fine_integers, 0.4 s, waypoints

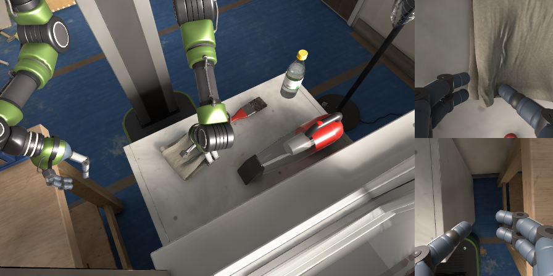R 472 -330 952, 31 1 -95, 3 -100 0, 30, tips 0 -24 146, 12 23 147, -12 23 147. L 525 45 823, 2 0 -100, -98 -21 -2, 35, tips 0 27 145, 12 -25 146, -12 -26 146. Camera 866 -78 1633, -43 18 -89, 46 89 -5
47169,-32967,95158,-30970,-515,-4859,2986,0,-2410,14553,1151,2309,14655,-1152,2262,14660,52499,4451,82256,-24320,19719,-189,3537,0,2705,14508,1151,-2529,14639,-1151,-2557,14636

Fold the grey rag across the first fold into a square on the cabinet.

47170,-32966,95156,-30966,-515,-4855,2952,0,-2403,14557,1152,2311,14697,-1151,2309,14673,52888,4529,82895,-24235,19656,-297,3869,0,2834,14504,1151,-2738,14638,-1152,-2719,14692
